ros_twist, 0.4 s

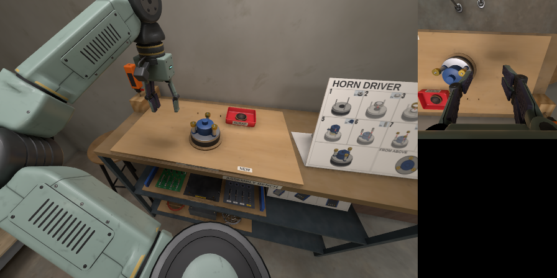R 638 150 189, 1 -1 -100, 16 99 0, 60. Base. Camera 238 1 434, 71 1 -70, 2 -100 0

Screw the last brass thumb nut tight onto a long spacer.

twist: {linear: {x: -0.004, y: 0.024, z: 0.006}, angular: {x: 0.02, y: 0.01, z: -0.06}}
gripper: {position: 0.060}
cmd_vel: {linear: {x: 0.000, y: 0.000}, angular: {z: 0.000}}
